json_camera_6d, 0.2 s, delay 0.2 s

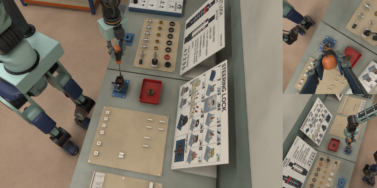R -101 -176 921, 0 49 87, 82 -50 28, 31. Base. Camera 1768, 0 -49 -87
{"arm": {"position": [-0.101, -0.176, 0.921], "rotation": [-0.577, -0.714, 0.397, 0.817, -0.505, 0.279], "gripper": 0.031}, "base": [0.000, 0.000, 0.000]}

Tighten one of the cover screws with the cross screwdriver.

{"arm": {"position": [-0.104, -0.177, 0.922], "rotation": [-1.000, -0.016, 0.010, 0.018, -0.875, 0.484], "gripper": 0.022}, "base": [0.000, 0.000, 0.000]}
